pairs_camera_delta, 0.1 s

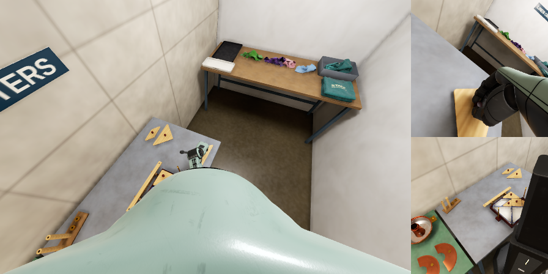R -36 123 1054, 0 53 85, 37 -79 49, 7, tips 19 42 148, 31 67 150, 7 69 149, -13 49 71. Base. Camera 1808, 0 -54 -84

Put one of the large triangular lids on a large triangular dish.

position x=+0 y=-2 z=-2 grip=-7 thumb thumb_x=+2 thumb_y=+18 thumb_z=-6 index index_x=-2 index_y=-10 index_z=-4 middle middle_x=+0 middle_y=-8 middle_z=-3 ring ring_x=+0 ring_y=+1 ring_z=-2 | base forward=+0 left=+0 turn_left=+0.0
